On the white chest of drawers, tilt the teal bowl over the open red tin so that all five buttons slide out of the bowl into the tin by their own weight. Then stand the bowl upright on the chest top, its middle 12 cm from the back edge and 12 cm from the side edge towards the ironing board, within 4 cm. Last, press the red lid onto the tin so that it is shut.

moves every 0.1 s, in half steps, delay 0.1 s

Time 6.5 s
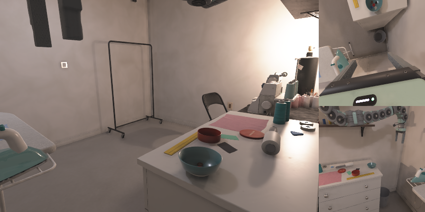C513 R463493321500600500574500433110e494421366

hold
B499497500
B497490500
B495481500
B492472500
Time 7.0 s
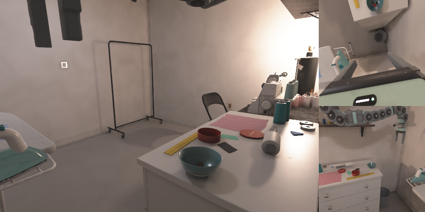C513 R462493324500600500574500433110e493421368

B489463500
B486454500
B485448501
B484443501
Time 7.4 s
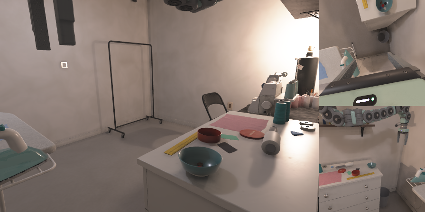C513 R452493339500600500574500433110e484421382

B482439500
B481436500
B481435500
B481435501
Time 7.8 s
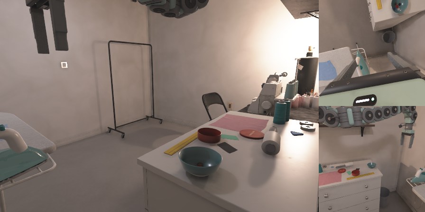C513 R435493366500600500574500433110e466421411

B482437501
B483440500
B484445500
B485451500
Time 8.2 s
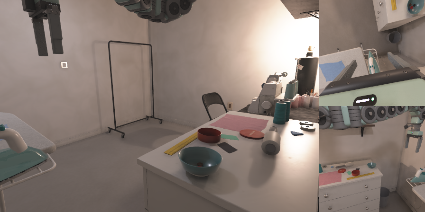C513 R421493389500600500575500433110e451421435

B487457500
B490465500
B493474500
B495483500
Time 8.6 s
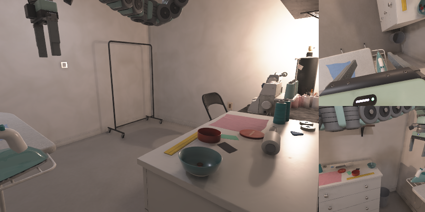C513 R412493403500600500575500433110e442421449

B497492500
hold
hold
hold
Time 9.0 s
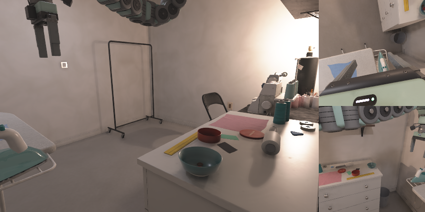C513 R411493405500600500575500433110e441421450

hold
R512508497498502499460
R528518494500506497460
R554534489499512494460
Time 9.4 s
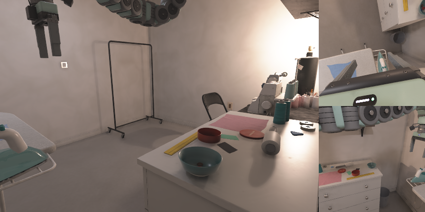C513 R413494405500600499574499433110e441422451

R578546482497516490460e525546507
R601558478497518488460e539556505
R607556480497520488460e553574501
R617562477495522486460e565588498
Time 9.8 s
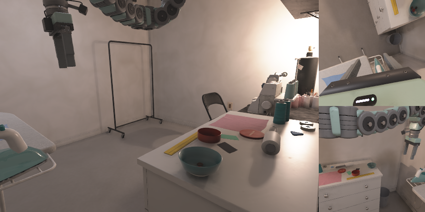C513 R433505400508600498564493423072e451436451

R612568481495524486460e568584500
R613568479495522486466
R613562479495522486500
R613562479495522486500
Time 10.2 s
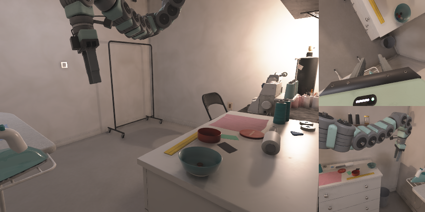C513 R453517396515599493551487415041e462449451

R612562476495522486500
R609558474497522488500
R605556473496522489500e602562486
R602556476494520488500e615574486
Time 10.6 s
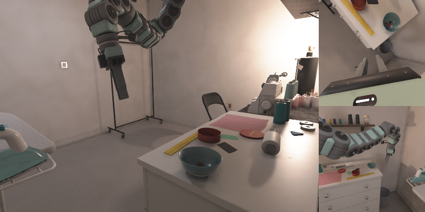C513 R476530391523597489535481408029e479461450

R606562481497520488500e610576492
R603562482497522490500
R608562478496522489500
R608562478496522489500
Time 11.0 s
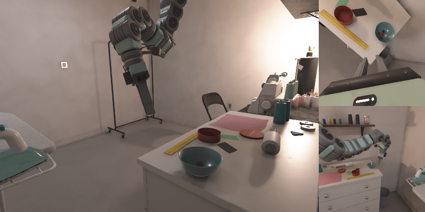C513 R501544386530594481517475404029e505478449

R605560476496520489500
R593552479495518491500
R572544483496516492500
R549530490496510495500
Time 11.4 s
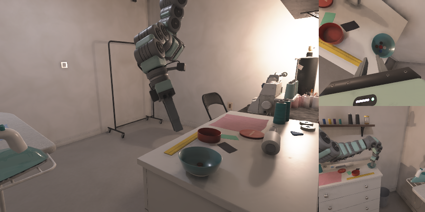C513 R519554383533591476503473404029e515484451

R526514492497506498500
Re513518503
R501500498
hold
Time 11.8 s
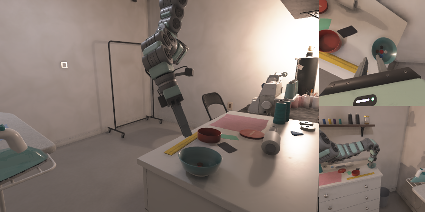C513 R524557382534590474499473404029e519488452

hold
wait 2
R504504498
R509510495
R517522491
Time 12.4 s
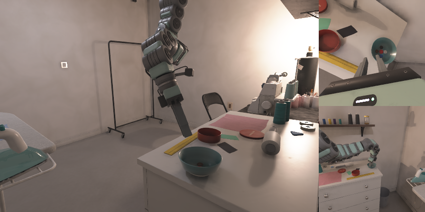C513 R524557381534590473499472404029e520488452

R523532490
R525536491
R517532491
R512528491
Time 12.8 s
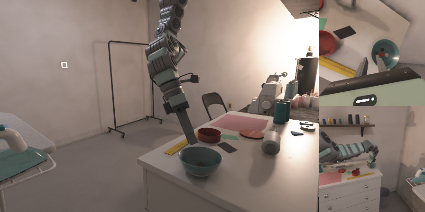C513 R529563379534590474499472404029e519490451

R512524491
R506514492
R505508496
hold
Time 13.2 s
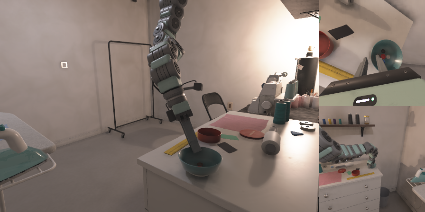C513 R531568377534590474499472404029e516492450

hold
R498500499500500500470
R500500500
hold
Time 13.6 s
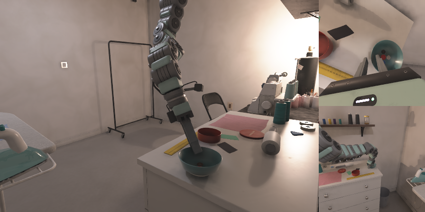C513 R531569377534590474499472404029e516492450

hold
hold
hold
hold
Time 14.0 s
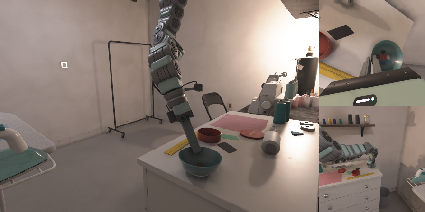C513 R531568377534590474499472404006e516492450

hold
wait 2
R500490500
R499478502
R500458503499498502500
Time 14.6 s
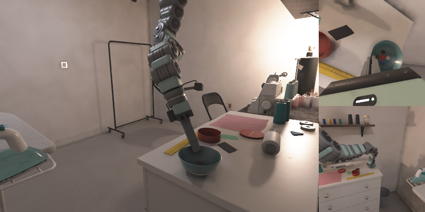C513 R531567377534590474499472404005e516492450

R501444511500492503500
R500444526499482507500
R497462549500472513500
R498482562502466514500
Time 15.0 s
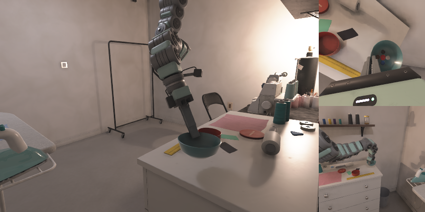C513 R530556383533592476511471405005e526487452

R496492560502464514500
R494496559502462514500
R496500560503462515500
R493502561502464517500
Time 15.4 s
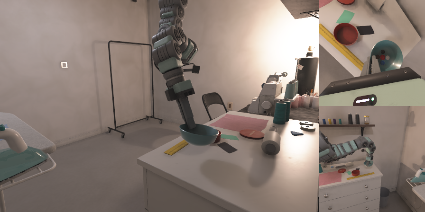C513 R529555396528595484538474411005e533487456

R493500561501464516500e540496521
R496502563502464514500e540490521
R493500558501464516500
R493500558502464517500e540500524
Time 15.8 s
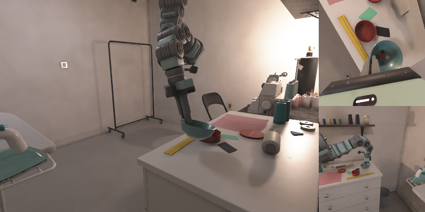C513 R527555407522597490559478422005e540486459

R493498558502464517500e542496525
R495500552502468514500e536498523
R497502543503476510500
R496502528502486507500
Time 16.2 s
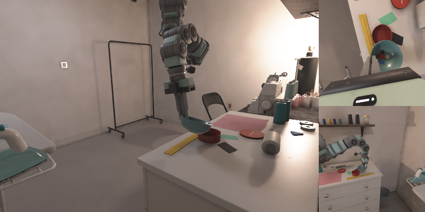C513 R526554419514599494578486439005e549486466

R499500512502492504500
R500500503
hold
hold
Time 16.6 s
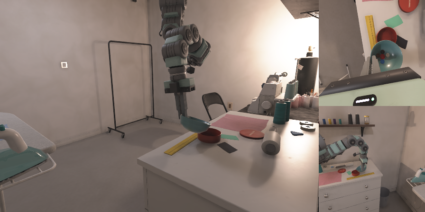C513 R526554420512599496580488442005e549487467

R500500500498500499500
hold
hold
R500498500
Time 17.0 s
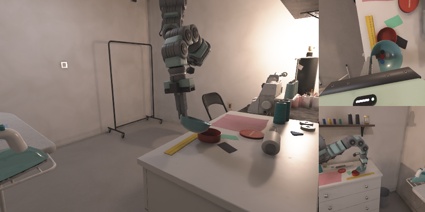C513 R526555420512599495580487442005e549487467

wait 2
R501498498498500503500
R503496500495500509500
R506494502491500518500
R506492502486500527500
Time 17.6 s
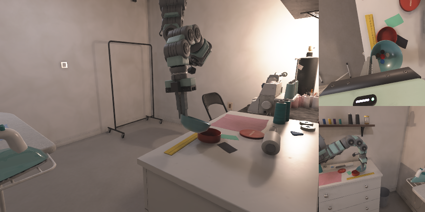C513 R526554420508599493581490442005e551487468

R508488503484500533500
R508486503485498536500
R508488503483498538500e563514569
R508490503482500536500
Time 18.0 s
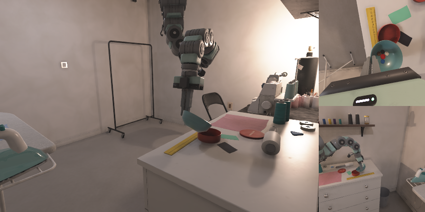C513 R528552421481596481582505443005e567490483

R510492503482500536500
R511492506482500536500
R513490505482500536500
R515490504482498536500
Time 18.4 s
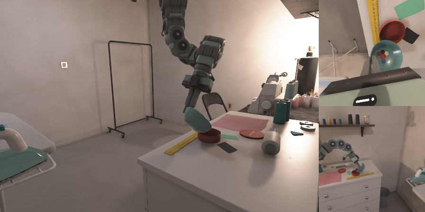C513 R530550423460587472579517441005e573494494

R515492504483498535500
R515494507483500535500
R515494507483500535500
R518496509483498535500
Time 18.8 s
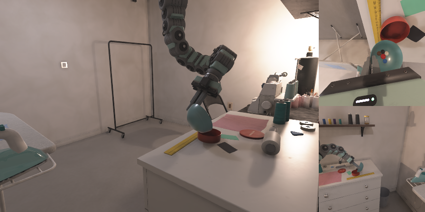C513 R534549424437567461572531438005e576506507

R517496511483498532500
R518498509484500530500
R516496505486500527500
R516498505489500524500
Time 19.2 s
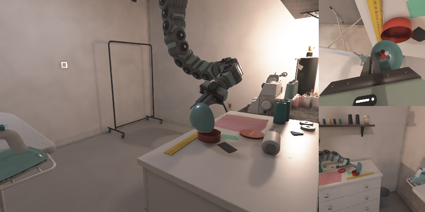C513 R537548426425548455565539434005e576513511

R514498508491500521500
R512498507491500518500
R512498504492498517500
R512500504493500515500
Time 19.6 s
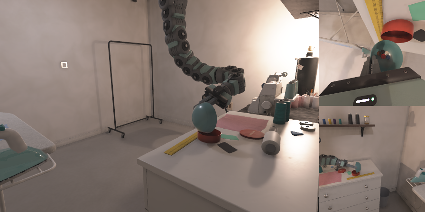C513 R540548427419533451558544432005e576518512

R511500506493500515500
R509500505492500514500
R509500505493500512500
R508500503494500511500
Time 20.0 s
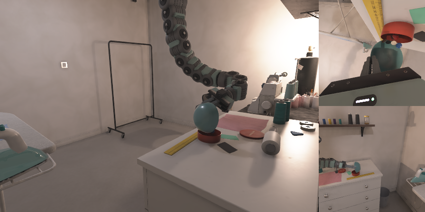C513 R542548428416521450554546429005e576521511

R506498502
R502498501498500503500
hold
hold
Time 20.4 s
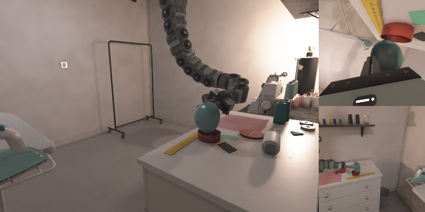C513 R543548428415516449552547428005e577522510

hold
R497500498504500495500
R492498494507500488500
R483496492511502476500
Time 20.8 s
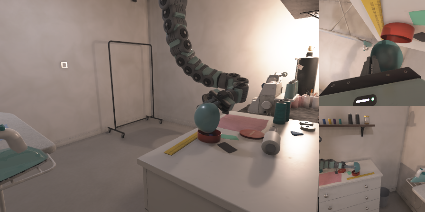C513 R542548428416519450553547429005e577522511

R477494487514502465500
R474492482516502460500
R475494480517504455500
R489496469510508452500e518436458
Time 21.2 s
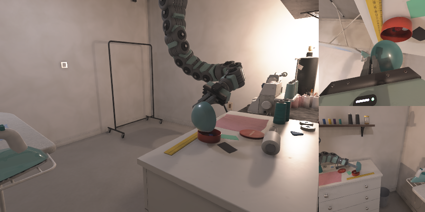C513 R537547425424547455564540434005e576515511

R502500458505516451500e518436435
R517506450500520452500e511444417
R523510444498524453500
R529516444496528454500
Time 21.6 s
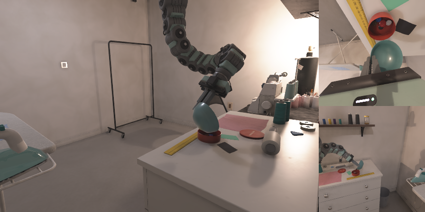C513 R538548416441573465566519427005e579503499

R532514436493528454500
R536514437493530454500
R538510438493532454500
R540508435492532455500
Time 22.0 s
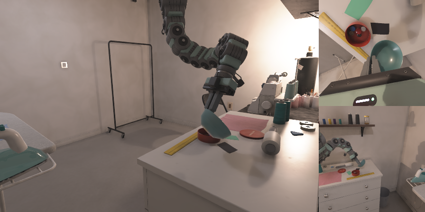C513 R545551403460587473551496414005e576494480

R542514436492532455500
R543512435492532455500
R543512435492534455500
R545514436490534454500
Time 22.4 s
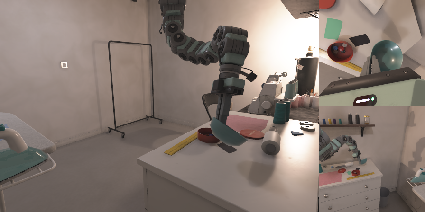C513 R554553389482595475525480405005e568488464

R546516434490532454500
R545512429489532456500
R545510429490534457500
R545516436492532458500
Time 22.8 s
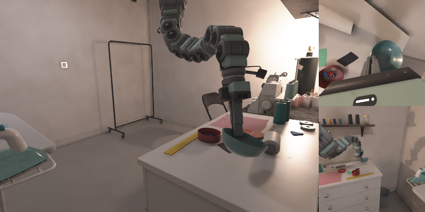C513 R562556375504596471494471404005e556485453

R540522440491528460500
R530540452492522468500
R519554469494516478500
R511548486
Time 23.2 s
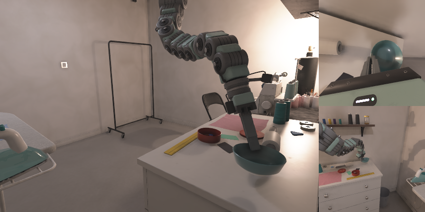C513 R569563363520591464470471409005e543486443

R506536499
R503518502
R503510502
hold
